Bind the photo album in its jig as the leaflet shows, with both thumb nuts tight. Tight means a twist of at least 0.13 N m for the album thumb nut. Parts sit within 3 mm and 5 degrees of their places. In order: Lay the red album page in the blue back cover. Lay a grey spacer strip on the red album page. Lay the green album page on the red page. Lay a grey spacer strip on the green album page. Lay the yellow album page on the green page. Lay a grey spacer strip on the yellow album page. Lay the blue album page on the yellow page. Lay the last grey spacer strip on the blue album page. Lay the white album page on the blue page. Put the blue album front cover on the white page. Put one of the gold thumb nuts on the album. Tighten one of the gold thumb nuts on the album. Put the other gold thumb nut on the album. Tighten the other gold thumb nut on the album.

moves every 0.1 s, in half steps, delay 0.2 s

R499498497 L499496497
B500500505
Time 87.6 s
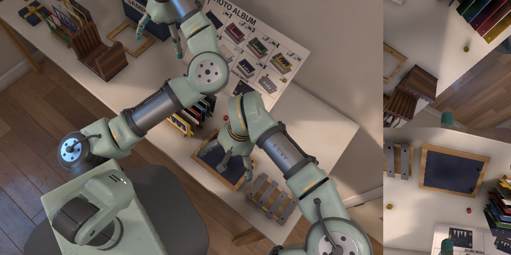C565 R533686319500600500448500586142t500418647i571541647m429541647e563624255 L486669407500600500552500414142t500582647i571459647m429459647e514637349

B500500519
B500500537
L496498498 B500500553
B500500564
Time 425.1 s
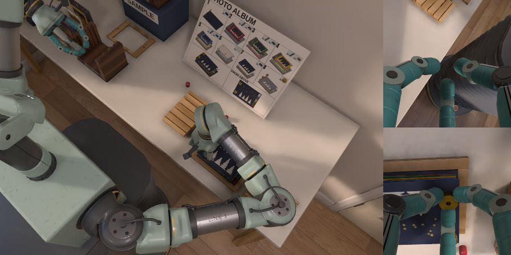C565 R518734339500600500471500596015t500487646i514508646m486509646e556683281 L420678401566567465526437427019t500518647i515491647m485491647e412593377

R498496499500506500500
R496496498500508500500
R496496498500510500500
R496496498500510500500
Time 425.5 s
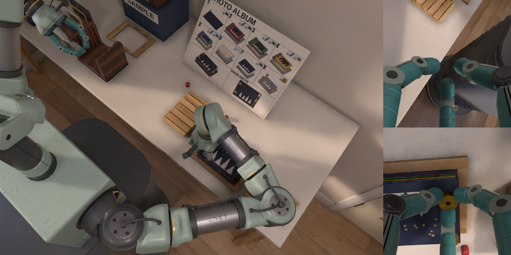C565 R518734339500600500474500597015t500487646i514509646m486509646e556684281 L420678401566567465526437427019t500518647i515491647m485491647e412593377

R497496497500510500500
Ri478490487
R499496497500506500500i481487488
R498496499500506500500i483486488
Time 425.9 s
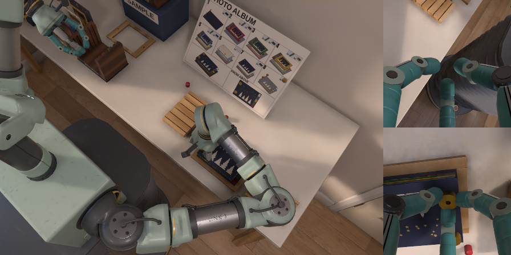C565 R518734339500600500479500598015t500486646i509514645m487509645e556684281 L420678401566567465526437427019t500518647i515491647m485491647e412593377

R498496499500506500500
R499496497500510500500t499517491i483485488
R499496497500510500500
R499496497500510500500t499517491i484484488m521484484
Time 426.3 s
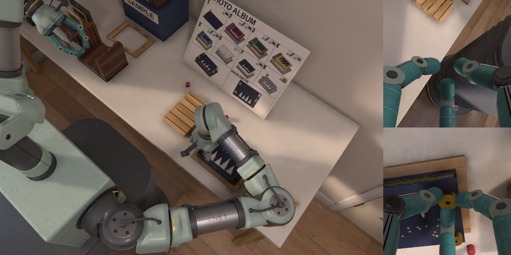C565 R518734339500600500482500598014t500486646i509513645m487508645e556684281 L420678401566567465526437427019t500518647i515491647m485491647e412593377

hold
hold
Rt499518490i484484488
hold
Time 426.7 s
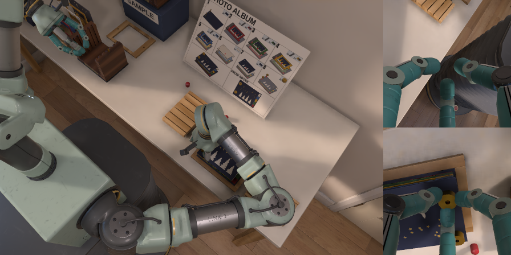C565 R518734339500600500486500599014t500485646i510512645m487508645e556685281 L420678401566567465526437427019t500518647i515491647m485491647e412593377

Rt499518490i484482488
Rt500509496i491491495m511491493
Rt500501500i499500500m500500501
Rt500499500i501501500m499501500
Rt500498500i502501500m498501500
Rt500496499i503501499m497501499
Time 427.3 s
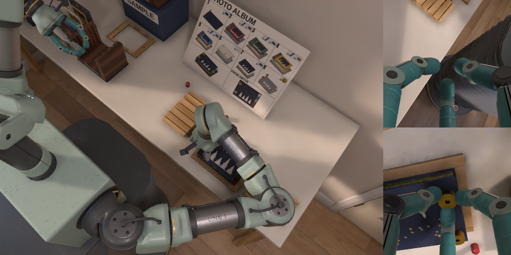C565 R518733339499600500487500599018t500484647i512513646m486510647e556685281 L420678401566567465526437427019t500518647i515491647m485491647e412593377

Rt500491500i508502500m493503500
Ri509501500m491503500
R498498499i507500500m494502500
Ri504499500m498501500
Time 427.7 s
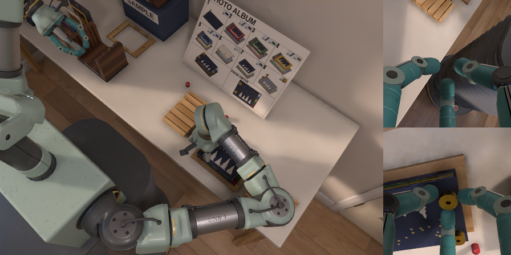C565 R518733339500600500487500599031t500476647i518515646m480512646e556685281 L420678401566567465526437427019t500518647i515491647m485491647e412593377

hold
R498498499501492498500i501499501
R498498499501480498500
R498498499500456500500
R498496499500428500500
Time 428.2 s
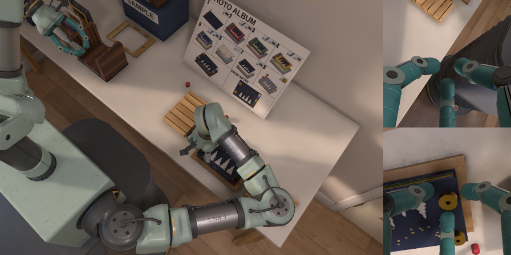C565 R518734339500600500485500599035t500475647i522514646m478513646e556684281 L420678401566567465526437427019t500518647i515491647m485491647e412593377

R500496500500406500500
R500496500500394500500
R498498499500390500500
R498498499500388500500
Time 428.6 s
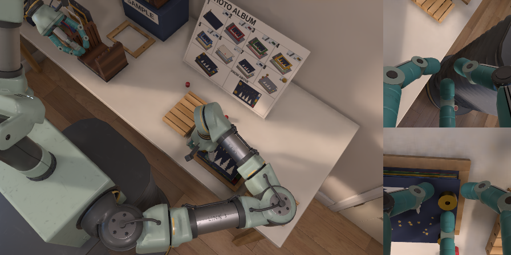C565 R518733339500600500448500586035t500475647i522513647m478513646e556681281 L420678401566567465526437427019t500518647i515491647m485491647e412593377

R498498499500388500500
R500498500500388500500
R500498500499388502500
R498498499499390502500
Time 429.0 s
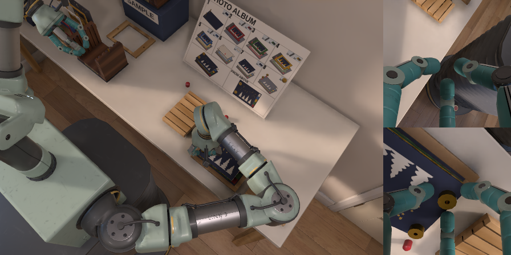C565 R518733340500600500408500539035t500475647i522513647m478513646e556676281 L420678401566567465526437427019t500518647i515491647m485491647e412593377

R498496499500408500500
R498496499502440501500
hold
R499498497500492500500
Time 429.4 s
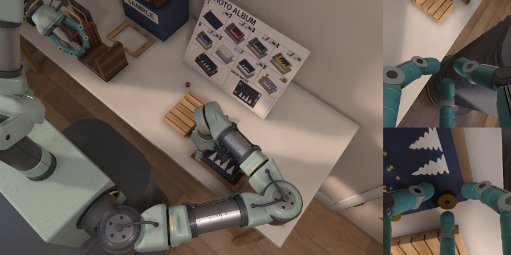C565 R518733340500600499402500482035t500475647i522514647m478513646e557672281 L420678401566567465526437427019t500518647i515491647m485491647e412593377

hold
hold
Rt500504500i496497500m502498501
Rt500505500i495497500m503498501
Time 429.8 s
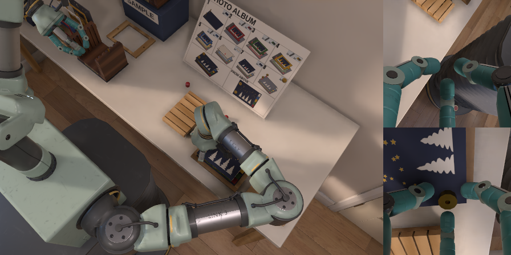C565 R518733340500600500403500475035t500475647i522513647m478513646e557672281 L420678401566567465526437427019t500518647i515491647m485491647e412593377

Rt500505500
Rt500503499i496498498m503498499
Rt500508497i489494495m511494495
Rt500515493i481489489m519489489
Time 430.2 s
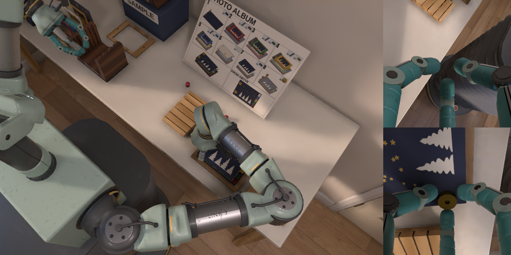C565 R518733340500600499403500475026t500480647i517510647m481511647e557672281 L420678401566567465526437427019t500518647i515491647m485491647e412593377

Rt500503501i502501501m502498501
R500498500t500502499i496497498m503498499
Rt500511494i485491491m514492492
Rt500520488i473484481m525485482
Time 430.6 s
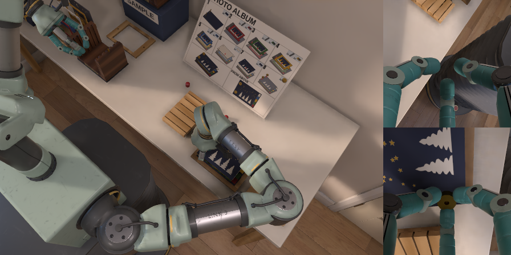C565 R518733340500600500403500475018t500483646i515509646m485509646e557672281 L420678401566567465526437427019t500518647i515491647m485491647e412593377

Rt500520488i474485481m525485482
Rt500519489
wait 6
R498498499500504500500
R498498499500508500500
R498498499500512500500i474488482
